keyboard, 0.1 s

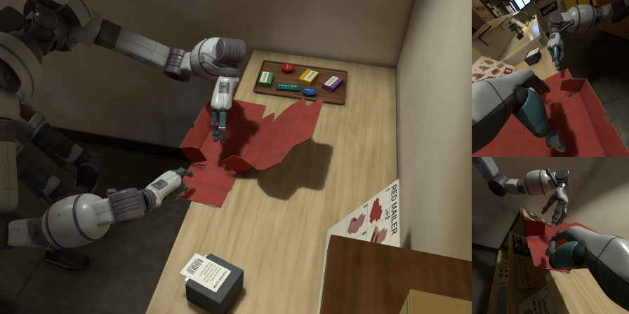R -158 1144 1067, 32 88 35, 58 -47 66, 0, tips 44 96 117, 40 136 149, 8 50 80. L -33 1050 1319, 1 100 0, 10 0 100, 119, tips 21 14 152, 29 -125 155, 6 -131 154. Base. Camera 1979, 1 67 74, 100 -2 0

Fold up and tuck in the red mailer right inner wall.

R> a15 f11 i3 e1 l2 L> a6 f8 s14
